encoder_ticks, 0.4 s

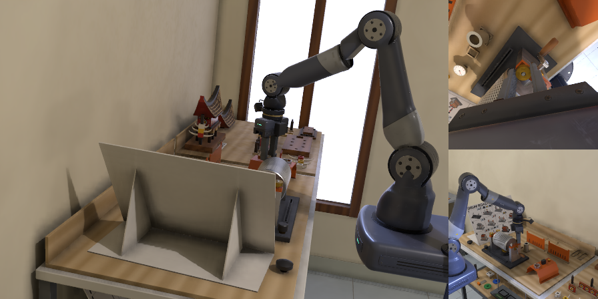R joints 21 29 91 0 61 14, 459 -151 165, 0 0 -100, -56 -83 0, 27. Torso joints 473. Base. Camera 350 1411 634, 15 -95 -28, -98 -18 9
2284,2378,3080,2048,2736,2202,27,473,0,0,2048

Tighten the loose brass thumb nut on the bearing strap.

2284,2379,3079,2050,2736,2751,21,473,0,0,2048
